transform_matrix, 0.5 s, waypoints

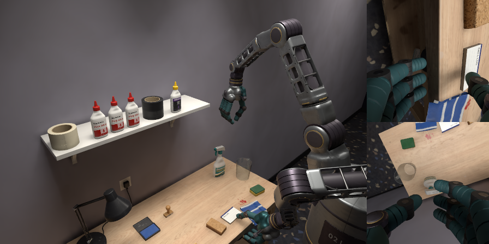R -143 -820 1429, 0 0 -100, 94 -35 0, 24, tips 0 -28 232, 37 25 235, 0 25 234, -37 25 234. L 105 -441 871, -2 -59 -81, -4 -81 59, 90, tips 0 102 235, 37 -16 235, 0 -16 235, -37 -16 235. Camera 1111 103 2103, -60 -68 -42, -75 66 -1
right matrix: 0.346 0.938 -0.002 -0.143 0.938 -0.346 0.004 -0.820 0.003 -0.003 -1.000 1.429; gripper: 0.024; thumb: 0.000 -0.028 0.232; index: 0.037 0.025 0.235; middle: 0.000 0.025 0.234; ring: -0.037 0.025 0.234
left matrix: 0.999 -0.044 -0.021 0.105 -0.048 -0.806 -0.589 -0.441 0.009 0.590 -0.808 0.871; gripper: 0.090; thumb: 0.000 0.102 0.235; index: 0.037 -0.016 0.235; middle: 0.000 -0.016 0.235; ring: -0.037 -0.016 0.235

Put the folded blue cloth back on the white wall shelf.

right matrix: 0.346 0.938 -0.002 -0.143 0.938 -0.346 0.004 -0.821 0.003 -0.003 -1.000 1.428; middle: 0.000 0.026 0.235
left matrix: 0.999 -0.045 -0.022 0.105 -0.049 -0.806 -0.590 -0.441 0.009 0.590 -0.807 0.870; gripper: 0.098; thumb: 0.000 0.110 0.234
